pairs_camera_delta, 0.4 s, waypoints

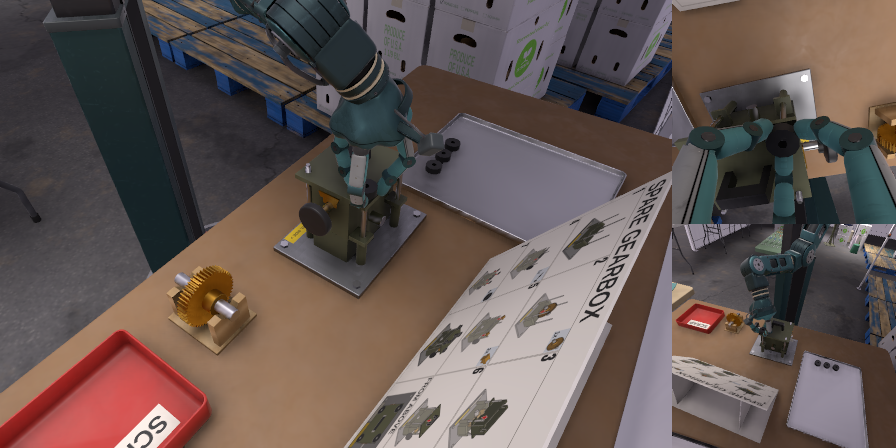R 40 -48 626, -1 71 71, -98 14 -16, 24, tips 0 -21 152, 17 10 151, -18 10 151. Base. Camera 571, 1 -71 -70

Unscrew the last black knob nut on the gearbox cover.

position x=+0 y=-3 z=-2 rotation rx=-0.1 ry=-16.7 rz=-16.6 grip=-15 thumb thumb_x=+0 thumb_y=+23 thumb_z=-12 index index_x=-26 index_y=-15 index_z=-18 middle middle_x=+26 middle_y=-16 middle_z=-17 | base forward=+0 left=+0 turn_left=+0.0
